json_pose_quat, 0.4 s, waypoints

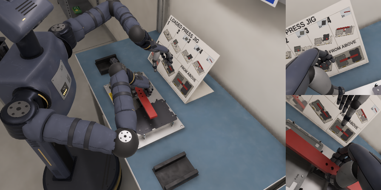R 425 98 106, 0 0 -100, 87 49 0, 30, tips 16 26 124, 21 71 125, 4 70 126, -13 69 121, -28 66 109. L 532 214 177, 14 -22 -96, -83 -55 1, 68, tips 15 -5 125, 21 -87 125, 4 -88 125, -12 -89 122, -27 -89 109. Base. Camera 475 -618 897, -4 66 -75, 100 4 -1
{"right": {"position": [0.425, 0.098, 0.106], "rotation": [0.001, 0.507, 0.862, -0.002], "gripper": 0.030, "thumb": [0.016, 0.026, 0.124], "index": [0.021, 0.071, 0.125], "middle": [0.004, 0.070, 0.126], "ring": [-0.013, 0.069, 0.121], "little": [-0.028, 0.066, 0.109]}, "left": {"position": [0.532, 0.214, 0.177], "rotation": [0.065, 0.873, -0.469, 0.115], "gripper": 0.068, "thumb": [0.015, -0.005, 0.125], "index": [0.021, -0.087, 0.125], "middle": [0.004, -0.088, 0.125], "ring": [-0.012, -0.089, 0.122], "little": [-0.027, -0.089, 0.109]}, "base": [0.000, 0.000, 0.000]}

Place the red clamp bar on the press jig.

{"right": {"position": [0.423, 0.100, 0.107], "rotation": [0.001, 0.506, 0.862, -0.002], "gripper": 0.015, "thumb": [0.016, 0.059, 0.111], "index": [0.020, 0.050, 0.119], "middle": [0.004, 0.059, 0.122], "ring": [-0.012, 0.065, 0.120]}, "left": {"position": [0.533, 0.214, 0.177], "gripper": 0.067, "thumb": [0.016, -0.005, 0.125], "little": [-0.028, -0.091, 0.108]}}
